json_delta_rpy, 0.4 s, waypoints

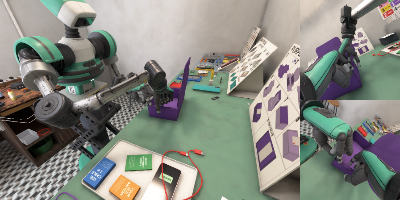R 530 -75 55, 1 -9 -100, -2 100 -9, 21, tips 15 22 124, 16 72 125, 6 43 74, -10 40 67, -21 39 59. L 478 -73 73, 69 -20 -70, -71 0 -70, 0, tips 21 -44 81, 17 -48 125, 6 -43 75, -10 -40 67, -22 -38 60. Base. Camera 696 -570 395, -35 80 -49, 93 36 -8

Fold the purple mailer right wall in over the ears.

{"right": {"position": {"x": 2.3, "y": -51.3, "z": 42.9}, "rotation": {"roll": 5.4, "pitch": 0.4, "yaw": 2.3}, "grip": 0.39, "thumb": {"thumb_x": 0.0, "thumb_y": -11.7, "thumb_z": 0.0}, "index": {"index_x": -1.0, "index_y": 10.8, "index_z": 0.0}, "middle": {"middle_x": -0.1, "middle_y": 0.1, "middle_z": 0.3}, "ring": {"ring_x": -0.1, "ring_y": 0.1, "ring_z": -0.1}, "little": {"little_x": 0.3, "little_y": 0.1, "little_z": 0.1}}, "left": {"position": {"x": 4.2, "y": 68.4, "z": 35.9}, "rotation": {"roll": -4.4, "pitch": 15.7, "yaw": -5.0}, "thumb": {"thumb_x": 0.7, "thumb_y": -0.3, "thumb_z": 0.3}, "index": {"index_x": 2.5, "index_y": 11.5, "index_z": -4.6}, "middle": {"middle_x": 0.0, "middle_y": 0.0, "middle_z": -0.1}, "ring": {"ring_x": 0.0, "ring_y": 0.0, "ring_z": -0.1}, "little": {"little_x": 0.3, "little_y": 0.2, "little_z": 0.2}}, "base": {"forward": -0.1, "left": 0.0, "turn_left": 0.0}}
